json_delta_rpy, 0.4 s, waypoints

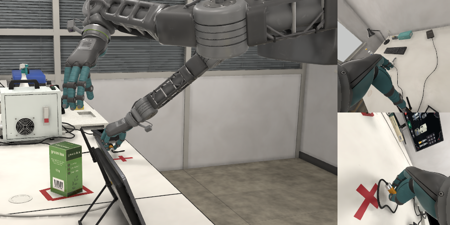R 347 -765 41, 10 -46 -88, 100 3 9, 13, tips 16 36 123, 21 64 125, 4 64 125, -13 60 122. L 587 -15 375, 0 0 -100, -55 -84 0, 96, tips 15 12 123, 21 -106 124, 4 -106 125, -13 -107 122. Base. Camera 740 995 548, -33 -92 -20, -94 34 2

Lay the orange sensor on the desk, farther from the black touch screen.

{"right": {"position": {"x": -28.8, "y": 32.7, "z": -7.1}, "rotation": {"roll": -0.1, "pitch": 0.0, "yaw": 14.2}, "grip": 0.00, "thumb": {"thumb_x": 1.0, "thumb_y": 12.2, "thumb_z": -4.2}, "index": {"index_x": -0.6, "index_y": -9.8, "index_z": -3.2}, "middle": {"middle_x": 0.0, "middle_y": -1.8, "middle_z": -0.6}, "ring": {"ring_x": 0.1, "ring_y": -1.0, "ring_z": -0.3}}, "left": {"position": {"x": -0.7, "y": -0.1, "z": -0.2}}, "base": {"forward": -0.6, "left": 0.0, "turn_left": 0.0}}
